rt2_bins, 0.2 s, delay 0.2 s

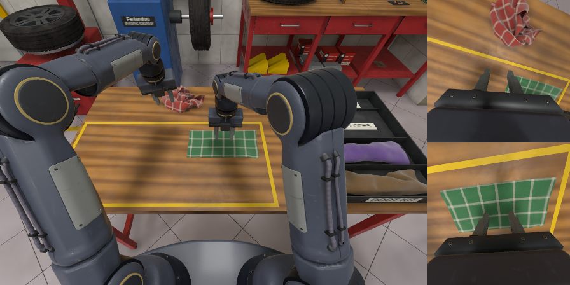R 519 -37 49, 1 1 -100, -4 -100 -1, 43. L 602 175 149, 26 -2 -97, 20 -98 8, 39. Base. Head 0 52. Camera 48 1 617, 61 0 -79, 0 -100 0

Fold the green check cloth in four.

0 128 129 120 128 129 128 155 133 127 129 131 128 121 165 128 128 128 128 128
